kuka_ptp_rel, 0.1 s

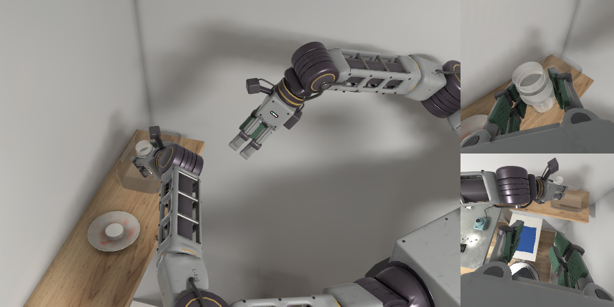R joints 119 -8 -71 71 -85 84 -133, 456 296 291, 34 43 -84, 66 -74 -12, 60. L joints -21 109 26 109 -110 42 64, 681 450 127, 83 4 -55, 21 -94 25, 50. Torso joints 427. Camera -307 763 1054, 65 -36 -67, -49 -87 0

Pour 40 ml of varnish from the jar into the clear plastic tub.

L: PTP_REL {A1 -3.27, A2 3.33, A3 1.77, A4 -2.25, A5 1.51, A6 -2.29, A7 4.46}
L: GRIP(40.9)
